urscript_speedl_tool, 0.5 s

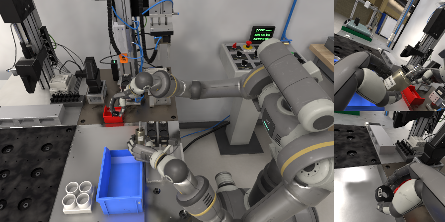R -217 706 751, -25 89 -39, -81 4 59, 28, tips 13 19 104, 19 59 106, 5 58 105, -9 36 47, -18 35 43. L -97 657 567, -19 29 94, 98 15 15, 28, tips 12 -18 104, 17 -59 105, 4 -59 105, -10 -59 102, -23 -54 92. Camera 836, 0 68 73, 100 0 0

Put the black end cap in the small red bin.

speedl(in_tool([-0.116, 0.171, 0.036, -0.22, -0.20, 0.36]), a=5) # right
rq_move(214) # right
set_thumb([0.000, 0.000, 0.000]) # right
set_index([0.000, 0.000, 0.000]) # right
set_middle([0.000, 0.000, 0.000]) # right
set_ring([0.000, 0.000, 0.000]) # right
set_little([0.000, 0.000, 0.000]) # right
speedl(in_tool([0.000, 0.000, 0.000, 0.00, 0.00, 0.00]), a=5) # left
rq_move(213) # left
set_thumb([0.000, 0.000, 0.000]) # left
set_index([0.000, 0.000, 0.000]) # left
set_middle([0.000, 0.000, 0.000]) # left
set_ring([0.000, 0.000, 0.000]) # left
set_little([0.000, 0.000, 0.000]) # left
